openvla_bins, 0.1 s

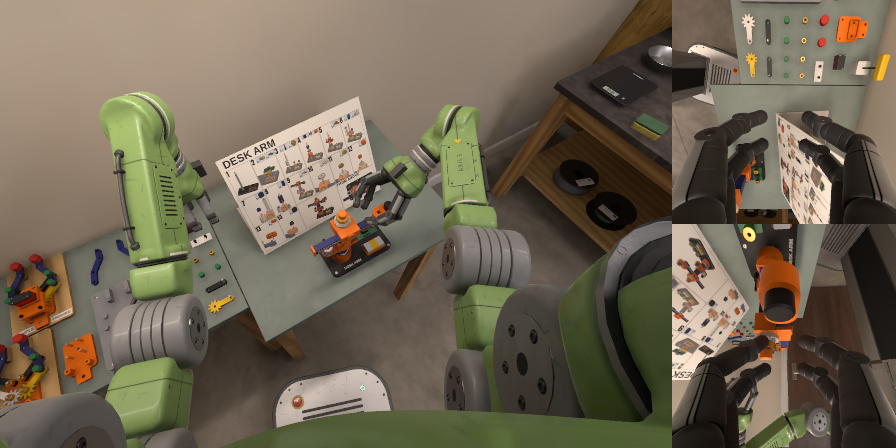R 72 -28 738, -66 64 39, 50 76 -42, 32, tips 18 -24 147, 18 24 147, -18 23 146, -18 -24 146. L -290 -27 701, 0 49 87, -49 -76 42, 37, tips 19 27 146, 18 -26 146, -18 -26 146, -18 26 146. Base. Camera 871, 0 -49 -87

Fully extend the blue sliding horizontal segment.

127 130 132 128 128 128 62 128 129 128 128 127 128 128 128 128 128 128 128 128 128 128 128 128 128 76 128 128 128 128 128 128 128 128 128 128 128 128 128 128 128
